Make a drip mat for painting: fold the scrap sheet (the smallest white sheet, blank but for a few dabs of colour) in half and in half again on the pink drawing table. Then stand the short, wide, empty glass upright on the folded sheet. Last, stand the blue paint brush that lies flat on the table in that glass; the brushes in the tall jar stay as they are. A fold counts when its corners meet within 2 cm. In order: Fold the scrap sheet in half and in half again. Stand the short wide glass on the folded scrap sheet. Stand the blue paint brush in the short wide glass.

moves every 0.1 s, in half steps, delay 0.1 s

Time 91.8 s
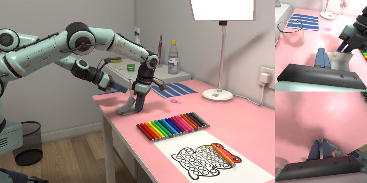C518 R501600497479598507469500405011e454516457 L488584519584552517520500402000e373521497

R498506496500500500497
R498506493
R498506493499500501497
hold
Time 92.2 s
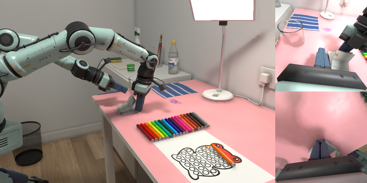C518 R501600497479598508469501405001e454515456 L488584519584552517520500402000e373521497

R498506496499500501507
hold
hold
R499506499500500500497
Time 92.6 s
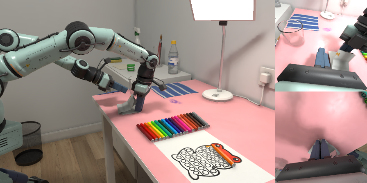C518 R501600496479598507468500405007e454515456 L488584519584552517520500402000e373521497

hold
R499506499499500501506
hold
hold
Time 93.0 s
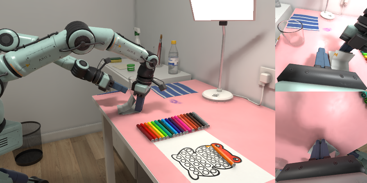C518 R501600496479598507468500405006e454515456 L488584519584552517520500402000e373521497

hold
hold
hold
R499506499500500500495
R498506496
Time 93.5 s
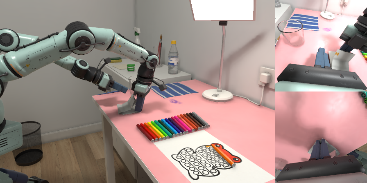C518 R501600496479598507468500405006e454515456 L488584519584552517520500402000e373521497

hold
hold
R498506496
hold
R498506496497500494500
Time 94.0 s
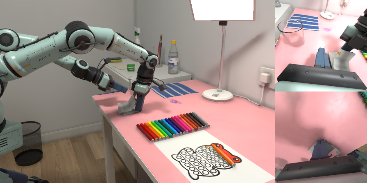C518 R501600496479598507468500405001e454514456 L488584519584552517520500402000e373521497

R497506497494500486500
R497508497492500479500
R499508499490500475500
R499508499492500473500
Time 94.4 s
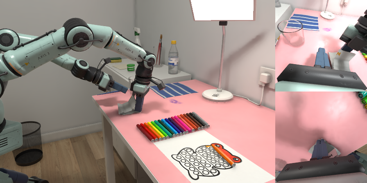C518 R501600496486599505468500405001e452510456 L488584519584552517520500402000e373521497

R499508499492498473500
R499508499493498480500
hold
hold
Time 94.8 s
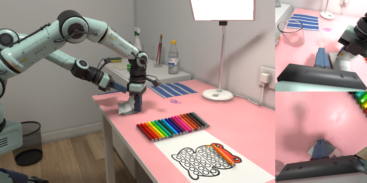C518 R501600496499600501469501405001e448505457 L488584519584552517520500402000e373521497

hold
hold
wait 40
L511510483500514500500
L518520465500528500500
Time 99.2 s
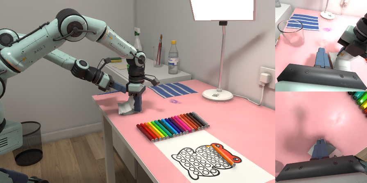C518 R501600496500600500469500405001e448504457 L488584519584552517520500402000e373521498

L525530452500540500500
L526534448500544500500
L523540454500536500500
L519546461500526500500
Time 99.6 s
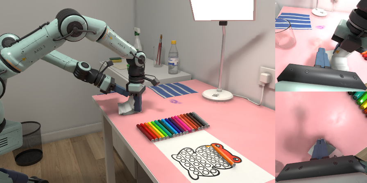C518 R501600496500600500469500405001e448504457 L492588512586552500500500400000e374530501

L514546472
L511542483500508500500
L509536490
L508530491
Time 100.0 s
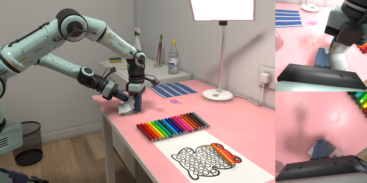C518 R501600496500600500469500405001e448504457 L494595508585552493491500400000e375537500

L507522493
hold
hold
hold
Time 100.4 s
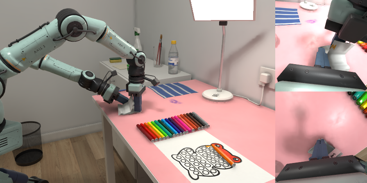C518 R501600496501600500469500405001e448504457 L495597507585551493491500400000e376540499

hold
L501494499500496500500
L504480504500492500500
L516480512499482501500
L526484519500474500500
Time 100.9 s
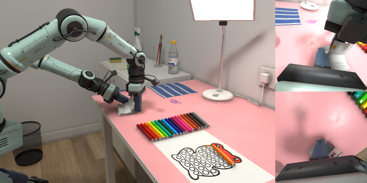C518 R501600496500600500469500405001e448504457 L495596508586552495494500400000e376538498

L526498516500476500500
L520510505
L513516498
L508520494
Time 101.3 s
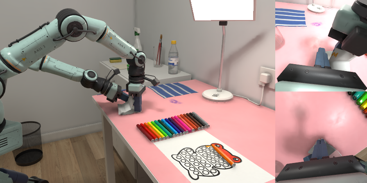C518 R501600496500600500469500405001e448504457 L499596509586552504505500400000e379542491

L505518494
hold
hold
hold
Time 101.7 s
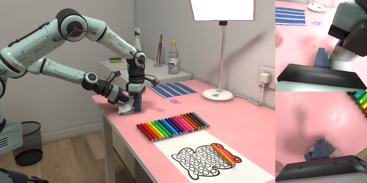C518 R501600496500600500469500405001e448504457 L499597509586551505505500400000e380545490

hold
R503494500499500501510
R508480500500500503532
R523470499503500511500
R538462503508500518528
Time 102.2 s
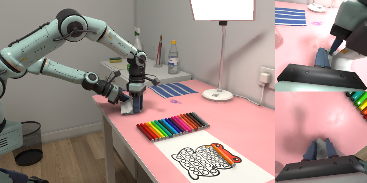C518 R502598495499600500469500405033e448505457 L499597509586551505505500400000e380545490

R547464499510500525500
R547468497508500527500
R534478496508500521500 L499506499
R518488498
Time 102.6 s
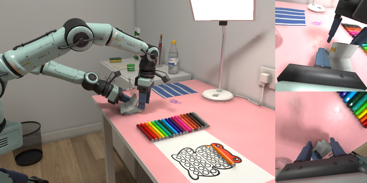C518 R509593495486599504469500405060e454515457 L499597509586551505505500400000e380545490

hold
hold
hold
hold
L497494500
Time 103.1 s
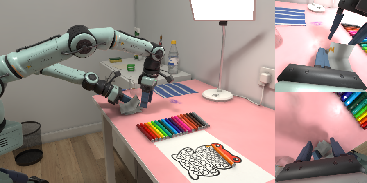C518 R510592495484598506469500405060e455518457 L499597509586551505505500400000e380545490

L495482506
L486466515499498501500
L479454526500496500500
L470450535500492500500
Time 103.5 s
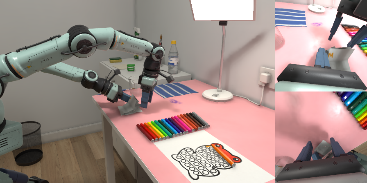C518 R510592495484598506469500405060e455518457 L498594511586552505506500400000e379539491

L468450538500492500500
L468452538500492500500
L470456535500492500500
L477470525
